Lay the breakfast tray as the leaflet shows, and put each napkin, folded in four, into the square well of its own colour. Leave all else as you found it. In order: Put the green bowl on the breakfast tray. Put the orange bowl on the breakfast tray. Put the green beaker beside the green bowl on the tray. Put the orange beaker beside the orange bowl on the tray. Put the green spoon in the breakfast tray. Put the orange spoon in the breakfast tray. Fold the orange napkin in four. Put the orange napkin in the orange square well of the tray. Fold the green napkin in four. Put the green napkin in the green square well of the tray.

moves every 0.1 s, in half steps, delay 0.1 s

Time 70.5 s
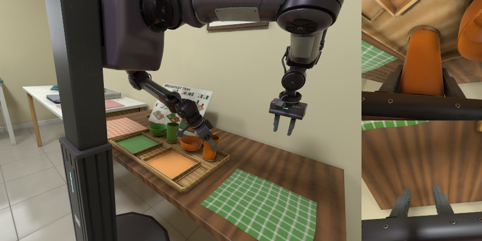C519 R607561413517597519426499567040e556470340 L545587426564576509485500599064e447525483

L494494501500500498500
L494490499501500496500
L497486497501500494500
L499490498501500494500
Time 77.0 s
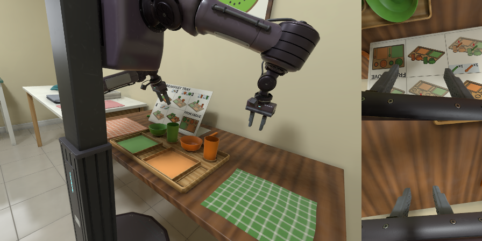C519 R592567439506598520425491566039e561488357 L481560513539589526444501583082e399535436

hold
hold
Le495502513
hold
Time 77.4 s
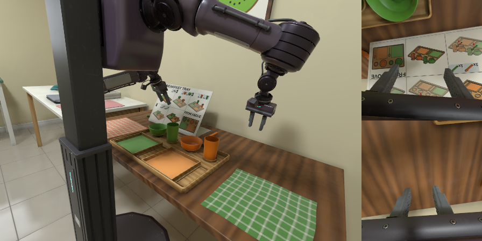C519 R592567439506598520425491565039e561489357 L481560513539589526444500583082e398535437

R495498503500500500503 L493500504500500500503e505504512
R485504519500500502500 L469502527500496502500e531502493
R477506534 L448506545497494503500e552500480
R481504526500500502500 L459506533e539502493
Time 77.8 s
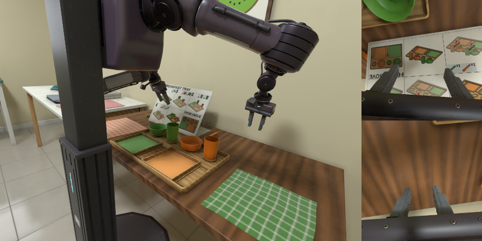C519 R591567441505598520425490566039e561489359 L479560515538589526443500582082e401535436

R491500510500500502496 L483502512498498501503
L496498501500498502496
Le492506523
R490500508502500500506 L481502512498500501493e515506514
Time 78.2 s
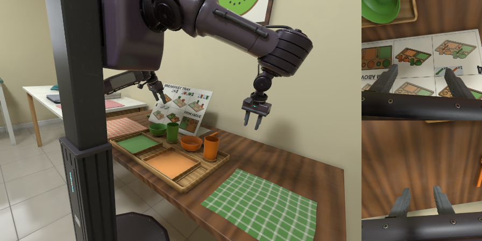C519 R589568445504598520425490565040e562491362 L474561520536590526441501581085e404536436

R480504530501500502500 L456506537495498503500e539508518
R473508545499500504500 L441508556493494504495e541510535
R469508550499498504500e506510545 L435510562491494504500e531510549
R468510548501498504500e506506543 L431512561491494504494e524510553
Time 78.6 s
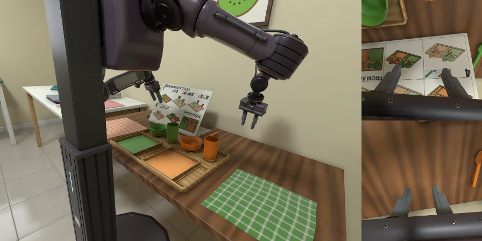C519 R585570452502598520425488565038e562494369 L465562528533592522439503579073e413538442

R468510546501500504500e502512542 L430510557490496506500e515508555
R467510541501500504503 L433508556488496505492
R467510541501500502503 L433510556486496505500
R469512544501500502496 L432510558486496507492
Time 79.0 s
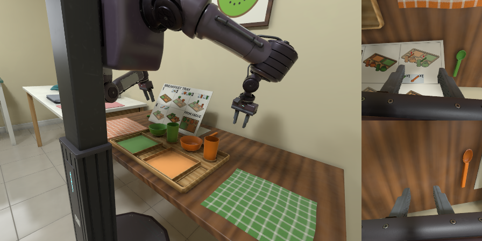C519 R579572461498598521425485565041e563496375 L452565540530594517437507577059e416539451

R469512544 L434510560486498507500
R467512543500498502500 L436512560486496505492
R467512543500498502506 L440514561486496505500
R469512542500500500514 L457518566486498505494
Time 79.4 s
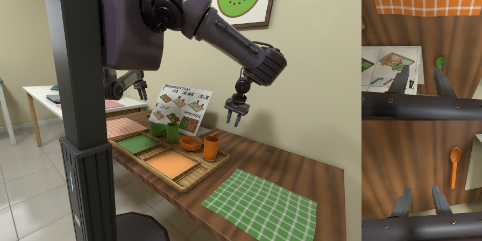C519 R573575471496598521425484564037e561500384 L438567554526596506434512574043e417538467

R472510540 L484524572489498503500
R470512540 L511528571493498502500
R467514541 L538528565495498503500
R468514539502500500487 L556528557
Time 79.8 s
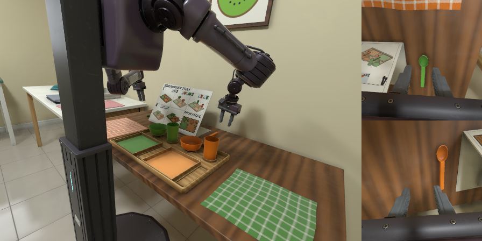C519 R566579482496598521425484564051e558503395 L435574571523597497433518572037e422532488

R468514537 L562528550
R475510527500500500500 L551522535
R489502512 L525510514
R496498499
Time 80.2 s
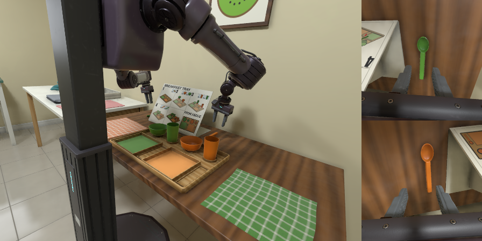C519 R560581489496598521425483564051e556505400 L446579581522597496433518572037e428527494

R497498495
hold
hold
hold
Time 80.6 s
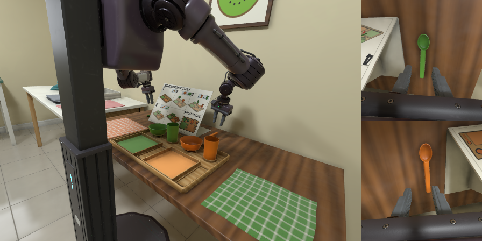C519 R560581489496598521425483564037e556505401 L447579581522597497432517572037e428527494

L500498498
hold
L501498496
L501498494
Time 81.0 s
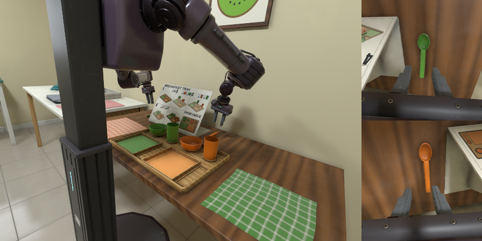C519 R560581489496598521425483564037e556505401 L447580581522597497432517572037e428527494

L501498496
hold
hold
R489504510 L517506514
R480508522 L534514529
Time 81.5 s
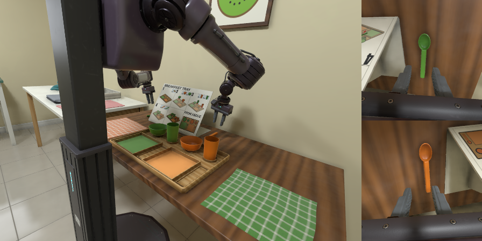C519 R560582490496598521425483564037e555505402 L448580581522598497432517572037e430526495

R482508522 L536514528
R486506515 L524510518
R491502504 L511502507
hold
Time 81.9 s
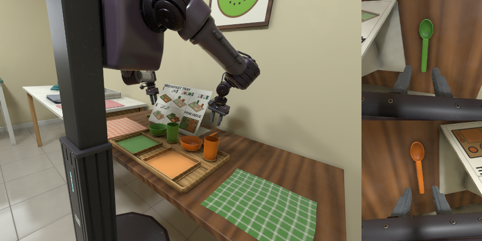C519 R556584495496598521425483564037e554506405 L455583587522598497432518572037e433522500

L499496496
hold
hold
hold
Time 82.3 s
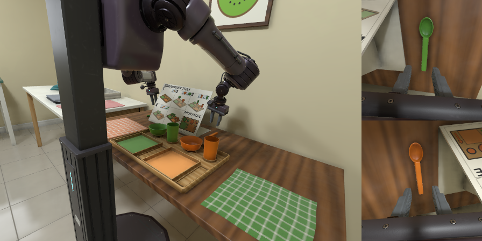C519 R556583494496598521425483564037e554506405 L455583587522597497432517572037e433522500

R500498498
R500498498
hold
hold
R500504498500500500503 L499504496500500500503
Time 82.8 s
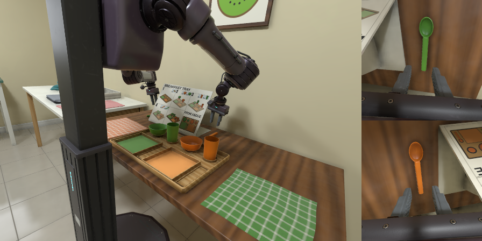C519 R556583494496598521425483564037e554506405 L455583587522597497432517572037e433522500

R500510498 L499510496500498500500
R499518498 L499516496
R499522498502500500494 L497520495500496500496
R501528496 L496526493500496500500
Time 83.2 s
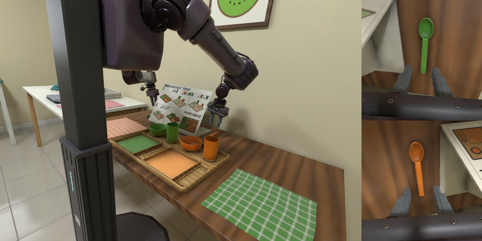C519 R556587494496598521425483564040e553506406 L455586587522597497432518571038e433522500

R503530497500500500493 L496530493500496500500e509492506
R500532500 L498532491500496500500e508490508
R498534501 L499532494
R498534501 L503534495500498500500
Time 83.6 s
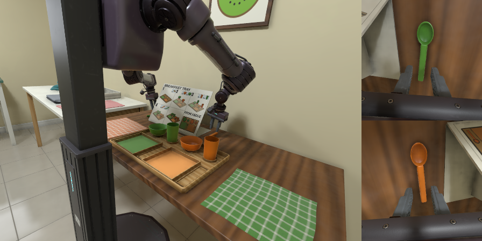C519 R557595495496598521425483564033e551509407 L454594585522597498429518569033e434521500

R498532501 L505532497
R497528503 L507528498
R497522503 L505524497
R495516503 L503516497
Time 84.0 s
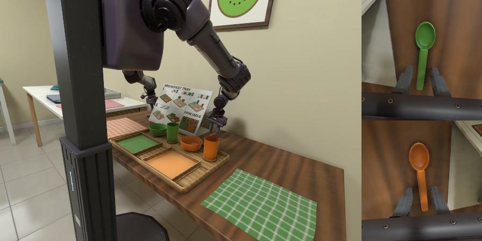C519 R556602496496598521425483564033e548510410 L456602585522597497429518568033e435519502

R496512501 L503508497
L501502496
hold
hold
hold
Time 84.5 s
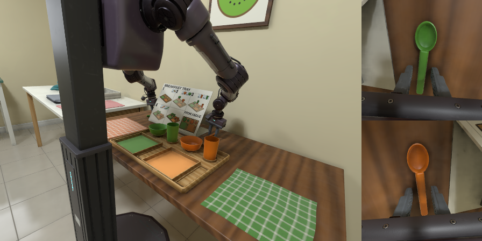C519 R556603496496598521425483564033e547511411 L456603585522597498429518568033e435519503

R500500498502500500467 L499498498500500500467
L499500498
hold
R500502498
hold
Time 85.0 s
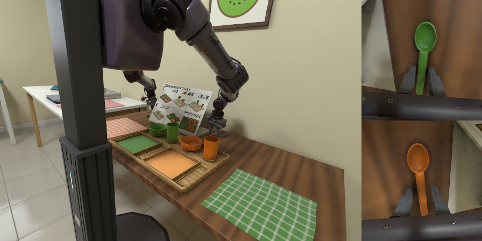C519 R556603496496598521425483564029e547511411 L456603585522597498429518568013e434519503

hold
hold
hold
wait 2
Le505488512
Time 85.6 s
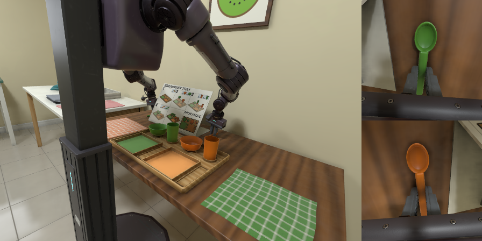C519 R556604496496598522425482564013e547511411 L456603585522597498429518568013e434519503

Le508482516
R499494496 L499492498
R499482494 L495480497
R502462492 L491462496
